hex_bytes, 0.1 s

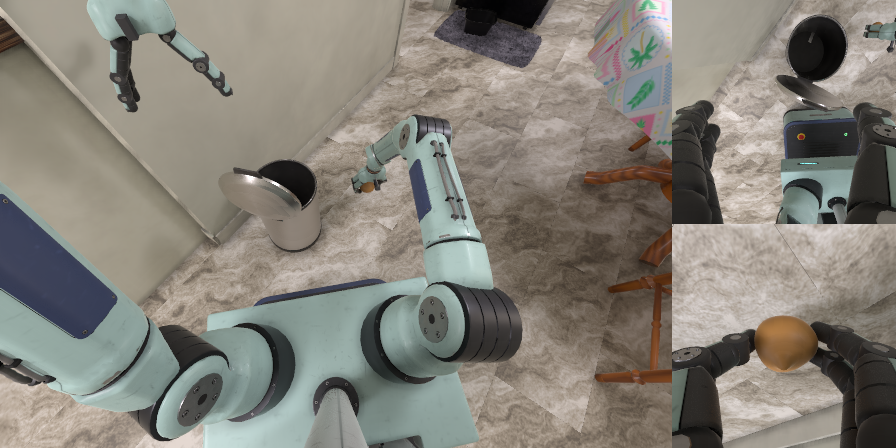R 142 1034 729, -4 98 20, -98 1 -20, 52, tips 0 -38 176, 15 37 178, -15 36 178. L -317 366 485, 0 100 0, 98 0 17, 152, tips 0 92 177, 15 -91 178, -15 -91 178. Camera 1167, 0 89 46, 100 0 0

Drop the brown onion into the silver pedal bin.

7DF81270C8058147E4C1D800800800800800800800800800800800800800800800000800800800800800800800800800
